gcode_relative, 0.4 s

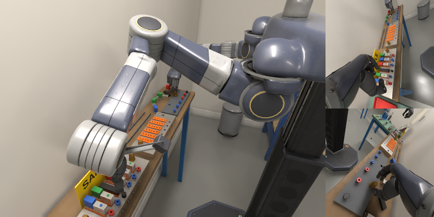R 470 -401 53, 0 1 -100, -9 100 1, 32, tips 15 23 124, 24 70 125, 7 70 125, -10 40 66, -22 39 60. L 368 395 177, 0 0 -100, -58 82 0, 18, tips 17 -23 106, 17 -70 107, 6 -44 74, -10 -40 66, -21 -39 60. Base. Camera 156 661 581, 30 -80 -52, -93 -36 2

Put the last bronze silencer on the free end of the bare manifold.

T1 G91 G1 X-0.5 Y-0.6 Z-24.6 A0.0 B0.0 C0.0 S32.1
T2 G91 G1 X0.0 Y0.0 Z0.0 A0.0 B0.0 C0.0 S18.5
